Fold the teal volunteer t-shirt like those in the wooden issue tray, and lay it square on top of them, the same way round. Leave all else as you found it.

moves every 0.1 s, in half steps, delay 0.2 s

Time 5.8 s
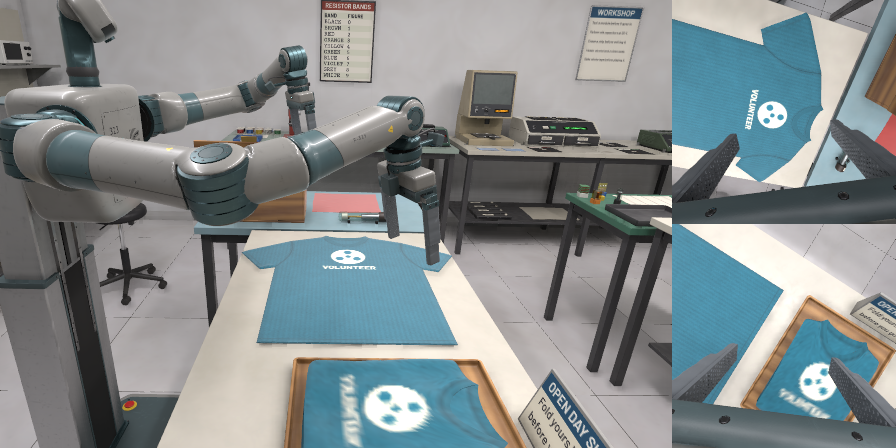C520 R541586452519598509542500409128e457540402 L478564600516598507458500591128e420530657

hold
R480508506499492501495 L497512506501514501495e492498506
R467520513499484501490 L499526513501530501490e478498515
R455530516496476502500 L499538521503540503500
R451532517496474502494 L500540524502544504494
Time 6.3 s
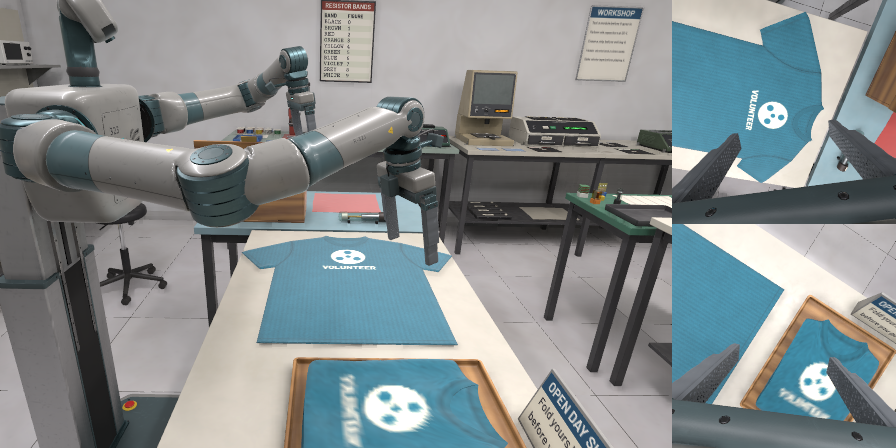C520 R540587453518598509544500410118e457541402 L478565600516599507462500592118e420529657

R450534519494472503500 L500542524502546504500
R450534519496474504495 L500544524502546504495
R451534517496474504500 L501544523503546503500
R450534519497474503495 L501542523503546503495
R450534519497474503500 L499542521503544503500
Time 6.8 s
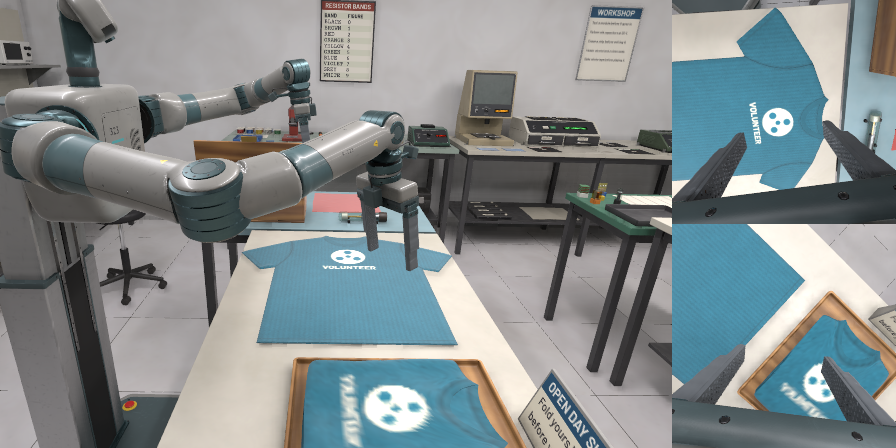C520 R529595457515599509561498421107e455546398 L479575605514599503496498600107e413533662

R450532519497474503495 L498542523503544503495
R451532517496474504500 L498542523503544503500
R451532517494474503495 L500542524503546503495
R451532517494472503500 L498542523504546504500
R451532517496472502494 L499542521504546504494
